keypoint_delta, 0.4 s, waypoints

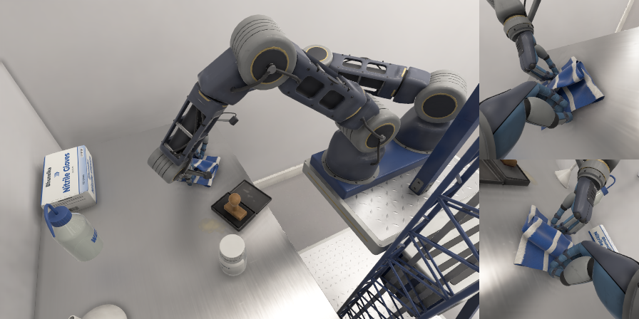R -147 633 650, -1 100 -1, -68 -1 -74, 0, tips 13 36 103, 17 46 104, 4 45 104, -10 42 102. L -170 633 539, 0 100 2, 6 2 -100, 9, tips 12 -27 105, 18 -49 105, 3 -49 105, -11 -48 102. Camera 646, -2 71 70, 100 2 0

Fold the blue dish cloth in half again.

R501504507503499502503500502t500498501i500502501m500502501r500501500 L493505473500499503502500494t500497499i500499501m500499501r500500500
